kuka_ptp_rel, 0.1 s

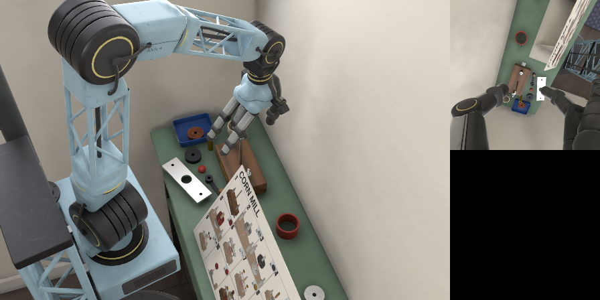R joints 71 4 82 125 -4 54 -172, 502 75 369, 1 1 -100, -99 -11 -1, 64, tips 0 -45 176, 30 124 157, 0 43 178, -30 124 157. Torso joints 542. Camera -52 -772 1482, 30 56 -77, 88 -48 -1

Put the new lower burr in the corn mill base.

PTP_REL {A1 5.47, A2 -0.71, A3 4.29, A4 0.08, A5 0.88, A6 0.11, A7 -0.87}
GRIP(64.7)
